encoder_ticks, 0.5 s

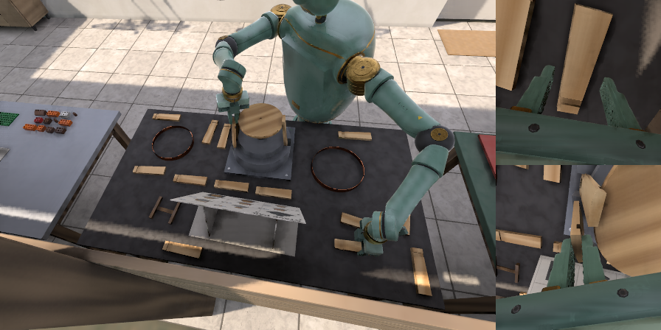R joints 100 -3 -71 71 130 -138 -127, 523 52 249, 9 -3 -100, -94 32 -9, 11. L joints 76 89 -86 75 -109 83 100, 371 654 49, 0 0 -100, 66 75 0, 56. Torso joints 268. Base. Camera 774 647 943, -23 -47 -85, -85 53 -6
3183,2010,1242,2855,3522,477,599,11,2913,3063,1066,2899,813,2988,3184,56,268,0,0,2048

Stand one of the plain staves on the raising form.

3176,2016,1225,2900,3523,492,635,0,2875,3030,1048,2859,855,2928,3187,56,268,0,0,2048
